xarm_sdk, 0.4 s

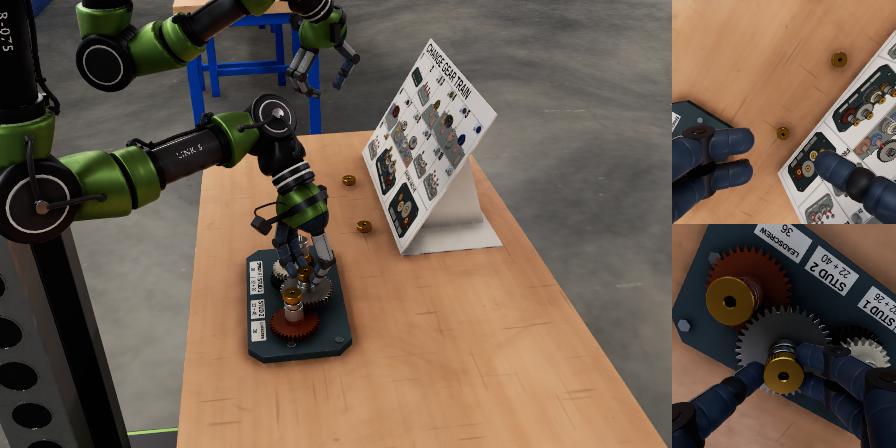R 355 -108 82, 0 -1 -100, -63 77 -1, 21, tips 0 -21 145, 12 17 146, -12 17 147. L 419 203 252, 0 0 -100, 85 52 0, 38, tips 0 28 130, 12 -27 130, -12 -27 131. Base. Camera 327 -951 698, 8 84 -53, 99 -10 -2
right.set_servo_cartesian([354.9, -107.6, 81.7, -179.6, -0.1, -140.8])
right.set_gripper_position(138)
right.move_thumb(0.0, -20.9, 145.5)
right.move_index(11.5, 16.6, 146.5)
right.move_middle(-11.5, 16.8, 146.5)
left.set_servo_cartesian([418.6, 202.8, 251.6, -180.0, 0.0, 121.3])
left.set_gripper_position(253)
left.move_thumb(0.0, 27.9, 129.7)
left.move_index(11.5, -26.7, 130.4)
left.move_middle(-11.5, -26.9, 130.8)
base.move(0.0, 0.0, 0.0)

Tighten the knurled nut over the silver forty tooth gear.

right.set_servo_cartesian([355.2, -109.2, 81.7, -179.8, -0.2, -156.7])
right.set_gripper_position(13)
right.move_thumb(0.0, 11.1, 128.5)
right.move_index(11.5, -6.4, 135.5)
right.move_middle(-11.5, -6.2, 135.5)
left.set_servo_cartesian([419.2, 202.4, 251.5, -179.9, 0.0, 121.3])
left.set_gripper_position(251)
left.move_thumb(0.0, 27.6, 129.9)
left.move_index(11.5, -26.8, 130.3)
left.move_middle(-11.5, -26.9, 130.6)
